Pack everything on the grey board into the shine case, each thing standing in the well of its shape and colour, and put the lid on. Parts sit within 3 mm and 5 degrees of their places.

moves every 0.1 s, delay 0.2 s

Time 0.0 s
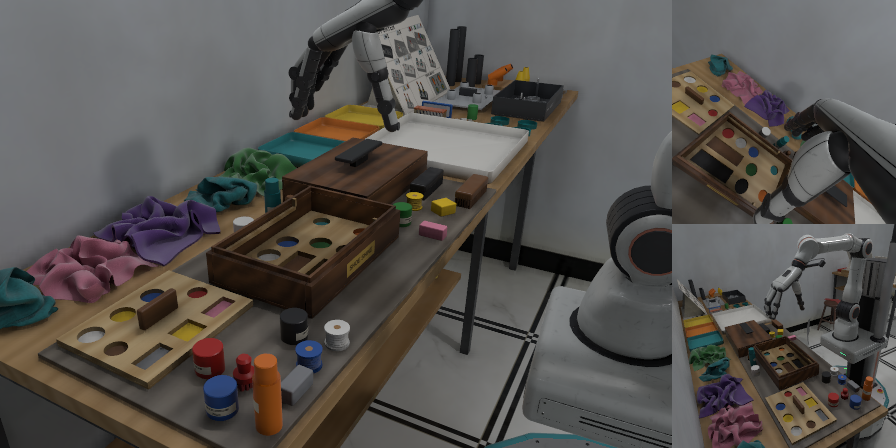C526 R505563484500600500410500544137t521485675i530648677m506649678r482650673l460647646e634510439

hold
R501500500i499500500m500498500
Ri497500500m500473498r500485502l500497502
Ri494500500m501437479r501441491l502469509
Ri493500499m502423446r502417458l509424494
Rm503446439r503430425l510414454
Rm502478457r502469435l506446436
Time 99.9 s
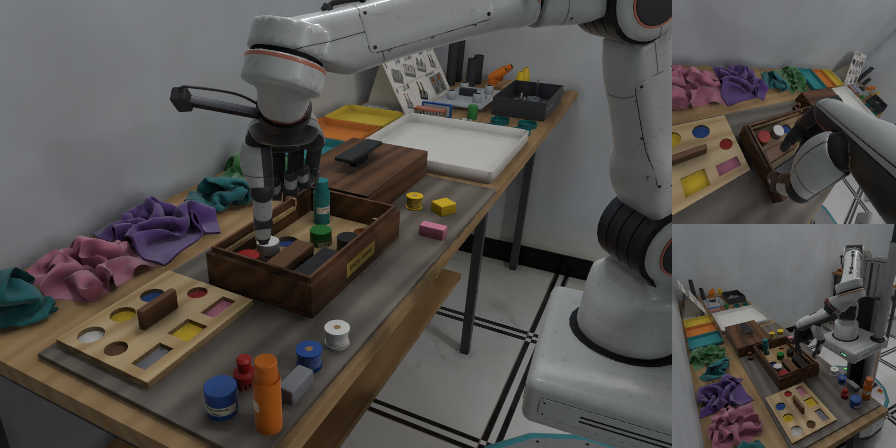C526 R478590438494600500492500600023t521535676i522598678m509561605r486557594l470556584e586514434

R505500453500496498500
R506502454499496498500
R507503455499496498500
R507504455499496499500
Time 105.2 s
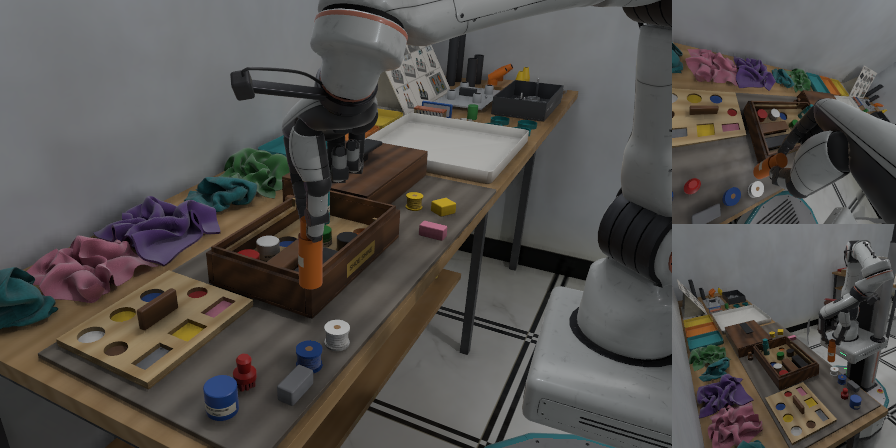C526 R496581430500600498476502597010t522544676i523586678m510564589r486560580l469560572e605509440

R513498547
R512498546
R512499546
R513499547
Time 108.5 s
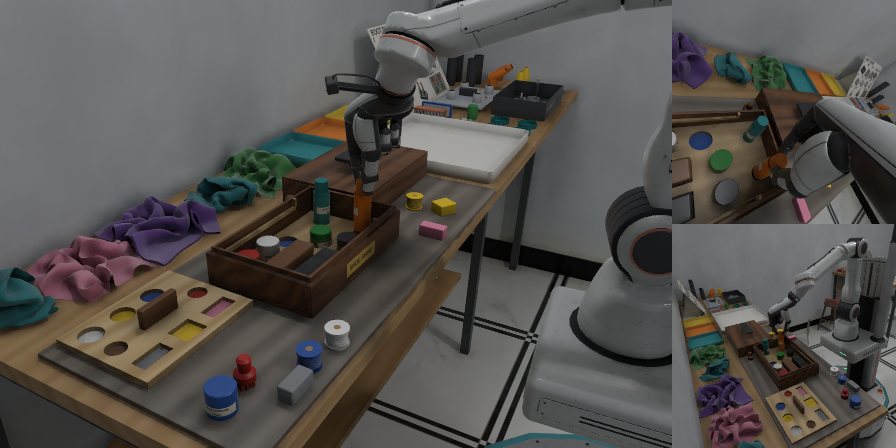C526 R516599503501600498476502597010t522544676i523586678m510564589r486560580l469560572e623508443

R501502501
R501501500
R501501500
R501501500
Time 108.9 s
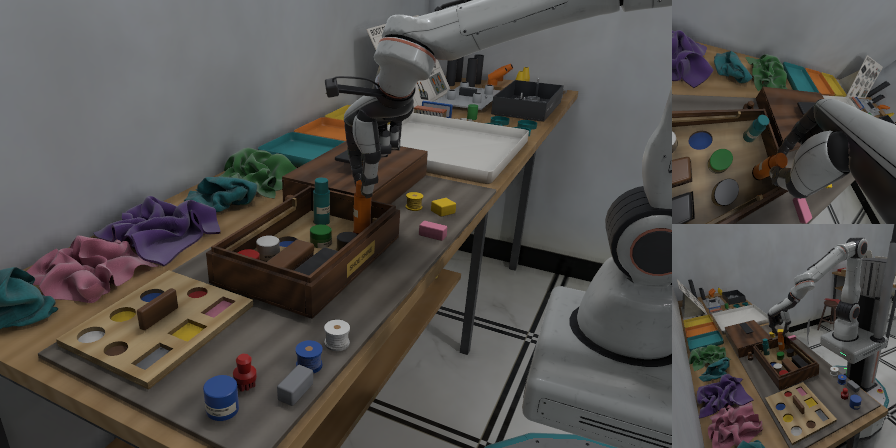C526 R516601503501600498476502597010t522544676i523586678m510564589r486560580l469560572e622508443

hold
R501501500
hold
hold
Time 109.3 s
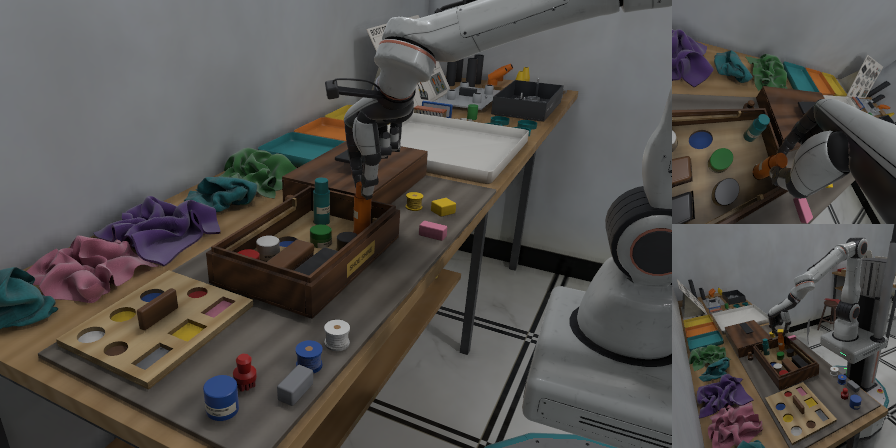C526 R516601503500600498476502597010t522544676i523586678m510564589r486560580l469560572e622508443

R501500500
R501501500
R500502500
R500502500
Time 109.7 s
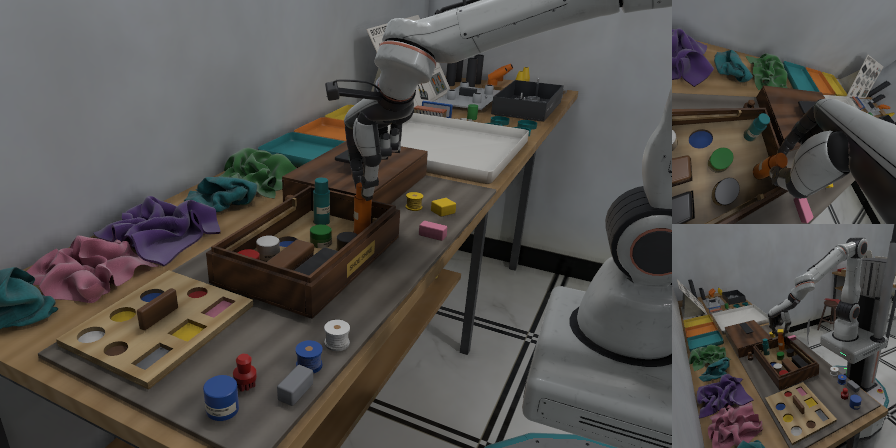C526 R516602503501600498476502597010t522544676i523586678m510564589r486560580l469560572e622508443

R500502501
R501502501
hold
R501500500
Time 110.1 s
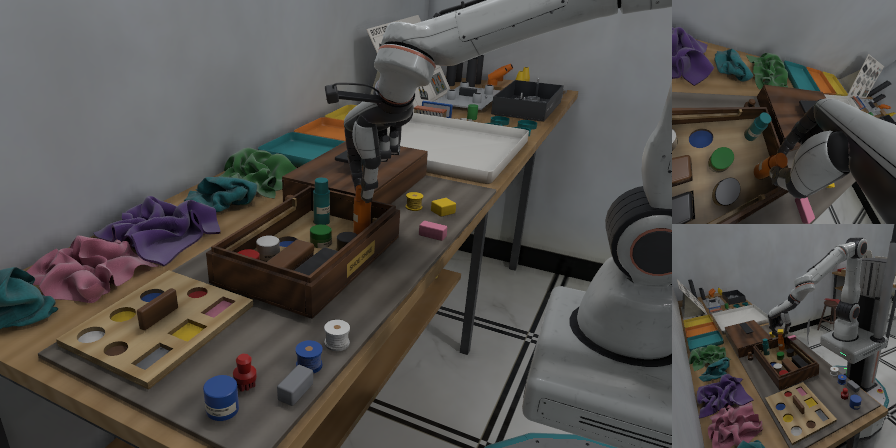C526 R516603504501600498476502597010t522544676i523586678m510564589r486560580l469560572e622508444

R500500500
R500501500
hold
R501500500
hold
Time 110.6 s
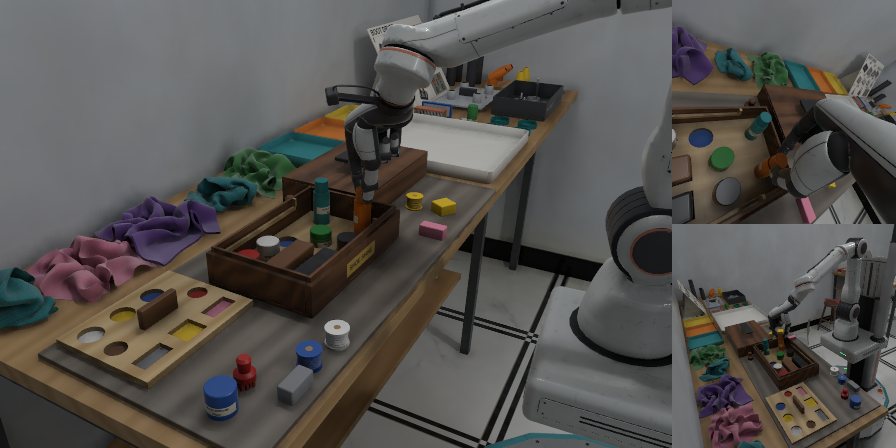C526 R516604504501600498476502597010t522544676i523586678m510564589r486560580l469560572e622508444

hold
Rt502508498i501493498
Rt500503499i500497499
Rt500499500i500501500
Ri500501500
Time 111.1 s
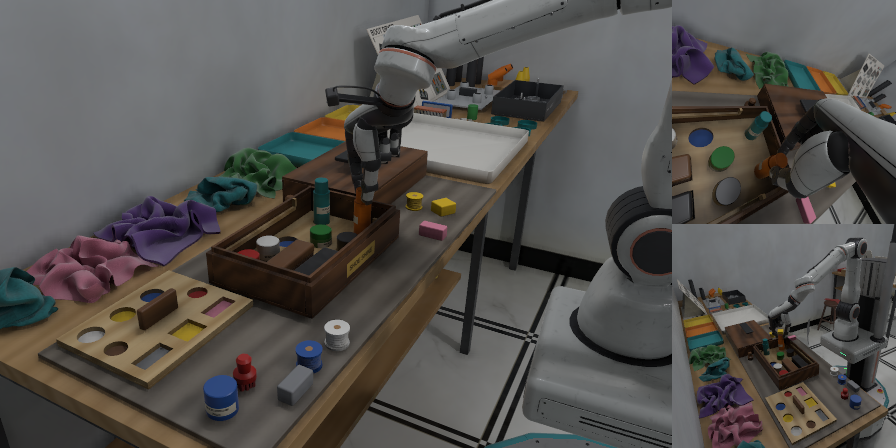C526 R516604504501600498476502597011t522543676i522586678m510564589r486560580l469560572e622508444

Rt500498500i500502500
Rt500498500i500502500
Rt500494500i500507500m500499502r500499502l500499502
Rt500491500i499510500m500500503r500498506l500500504
Rt500493500m499498510r500498505l500498505
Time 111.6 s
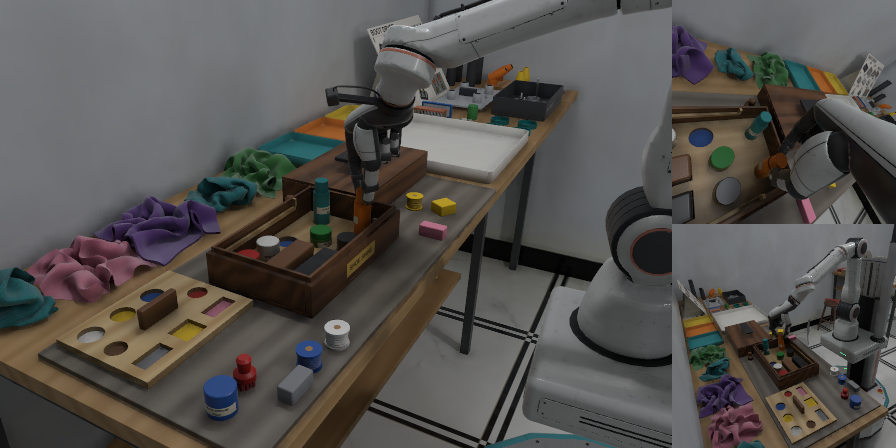C526 R516604504501600498476502597014t522541676i522589678m510564589r486560580l469560572e622508444

Rt500497500i499505500m499500508r500498510l501497508
Rm500499506r500499507
Rm500500503r500499506l501500503
Rm500500503r500500503l501500502
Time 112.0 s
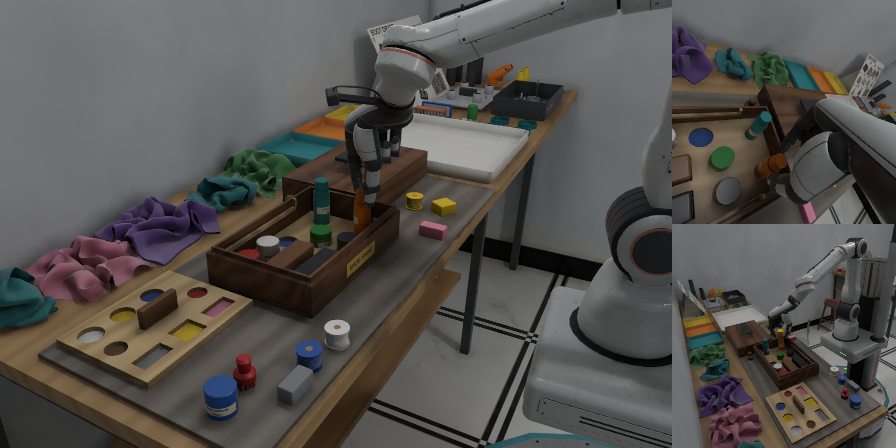C526 R516604504501600498476502597026t522533676i521599678m509562598r486557589l469557580e622508444

Rm500500503
Rm500500503
Rm500500503l500499502
Rm500500503
hold
